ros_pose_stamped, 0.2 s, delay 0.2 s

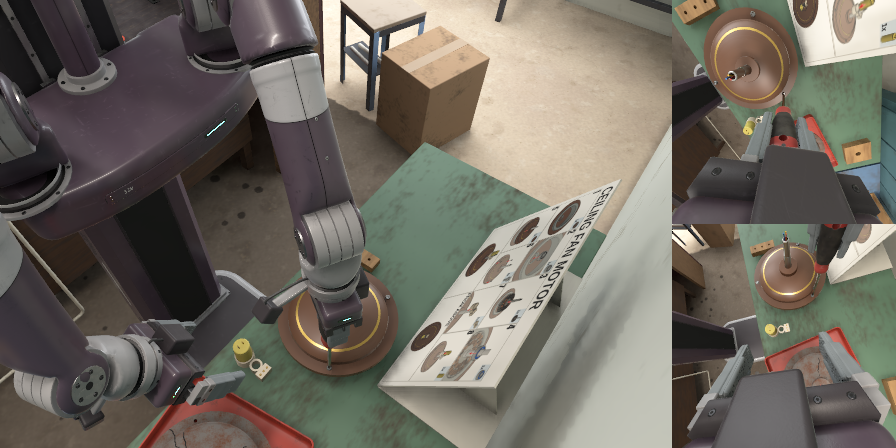R 373 -179 205, 4 57 -82, 100 -7 0, 94. L 473 -37 200, 0 0 -100, 86 -51 0, 33. Base. Camera 679 -282 865, -38 47 -80, 78 63 0
right_pose: {position: {x: 0.3727, y: -0.1790, z: 0.2050}, orientation: {x: -0.697, y: -0.650, z: -0.220, w: 0.207}}
right_gripper: {position: 0.0940}
left_pose: {position: {x: 0.4729, y: -0.0367, z: 0.1996}, orientation: {x: -0.870, y: -0.494, z: -0.001, w: 0.000}}
left_gripper: {position: 0.0332}
base: {forward: 0.0000, left: 0.0000, turn_left: 0.000}

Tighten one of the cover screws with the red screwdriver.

right_pose: {position: {x: 0.3732, y: -0.1792, z: 0.2049}, orientation: {x: -0.697, y: -0.650, z: -0.220, w: 0.207}}
left_pose: {position: {x: 0.4756, y: -0.0396, z: 0.1967}, orientation: {x: -0.981, y: -0.193, z: 0.000, w: -0.001}}
left_gripper: {position: 0.0234}
base: {forward: 0.0000, left: 0.0001, turn_left: 0.000}
